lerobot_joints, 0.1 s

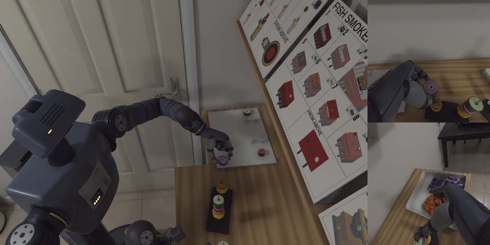R joints 95 48 -79 128 -125 96 -20, 540 -147 1177, 57 51 -64, 44 -85 -28, 96, tips 15 -12 123, 21 106 124, 4 106 125, -13 107 122, -28 104 102. L joints 19 59 -5 136 48 -83 87, 485 266 1097, 31 -49 -81, -85 -53 0, 21, tips 15 -22 124, 14 -70 125, 7 -45 63, -11 -43 56, -22 -42 51. Torso joints 740. Base. Camera 594 -372 1967, -25 65 -72, 96 28 -8
{"right_j1.pos": 95.3, "right_j2.pos": 48.1, "right_j3.pos": -79.1, "right_j4.pos": 127.5, "right_j5.pos": -125.3, "right_j6.pos": 95.7, "right_j7.pos": -20.5, "right_grip.pos": 100, "right_thumb_x.pos": 14.9, "right_thumb_y.pos": -12.0, "right_thumb_z.pos": 123.1, "right_index_x.pos": 21.1, "right_index_y.pos": 105.6, "right_index_z.pos": 124.2, "right_middle_x.pos": 3.9, "right_middle_y.pos": 106.2, "right_middle_z.pos": 125.3, "right_ring_x.pos": -12.5, "right_ring_y.pos": 106.7, "right_ring_z.pos": 121.6, "right_little_x.pos": -28.2, "right_little_y.pos": 104.4, "right_little_z.pos": 102.2, "left_j1.pos": 19.3, "left_j2.pos": 59.4, "left_j3.pos": -4.9, "left_j4.pos": 136.3, "left_j5.pos": 47.7, "left_j6.pos": -83.1, "left_j7.pos": 86.7, "left_grip.pos": 22, "left_thumb_x.pos": 15.2, "left_thumb_y.pos": -21.9, "left_thumb_z.pos": 124.0, "left_index_x.pos": 14.4, "left_index_y.pos": -70.4, "left_index_z.pos": 124.7, "left_middle_x.pos": 6.6, "left_middle_y.pos": -45.4, "left_middle_z.pos": 62.8, "left_ring_x.pos": -10.5, "left_ring_y.pos": -42.5, "left_ring_z.pos": 55.6, "left_little_x.pos": -22.1, "left_little_y.pos": -41.5, "left_little_z.pos": 50.7, "t1.pos": 739.9, "forward.pos": 0.0, "left.pos": 0.0, "turn_left.pos": 0.0}

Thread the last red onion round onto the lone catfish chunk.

{"right_j1.pos": 95.3, "right_j2.pos": 48.1, "right_j3.pos": -79.1, "right_j4.pos": 127.6, "right_j5.pos": -125.2, "right_j6.pos": 95.7, "right_j7.pos": -20.4, "right_grip.pos": 100, "right_thumb_x.pos": 14.9, "right_thumb_y.pos": -11.9, "right_thumb_z.pos": 123.1, "right_index_x.pos": 21.1, "right_index_y.pos": 105.6, "right_index_z.pos": 124.3, "right_middle_x.pos": 3.9, "right_middle_y.pos": 106.2, "right_middle_z.pos": 125.3, "right_ring_x.pos": -12.6, "right_ring_y.pos": 106.7, "right_ring_z.pos": 121.6, "right_little_x.pos": -28.2, "right_little_y.pos": 104.3, "right_little_z.pos": 102.2, "left_j1.pos": 24.4, "left_j2.pos": 56.3, "left_j3.pos": -10.7, "left_j4.pos": 137.4, "left_j5.pos": 44.7, "left_j6.pos": -86.4, "left_j7.pos": 89.0, "left_grip.pos": 6, "left_thumb_x.pos": 15.6, "left_thumb_y.pos": -38.8, "left_thumb_z.pos": 120.1, "left_index_x.pos": 16.8, "left_index_y.pos": -54.1, "left_index_z.pos": 120.8, "left_middle_x.pos": 6.6, "left_middle_y.pos": -45.0, "left_middle_z.pos": 62.8, "left_ring_x.pos": -10.3, "left_ring_y.pos": -42.4, "left_ring_z.pos": 55.5, "left_little_x.pos": -21.7, "left_little_y.pos": -41.5, "left_little_z.pos": 50.7, "t1.pos": 739.9, "forward.pos": 0.0, "left.pos": 0.1, "turn_left.pos": 0.0}
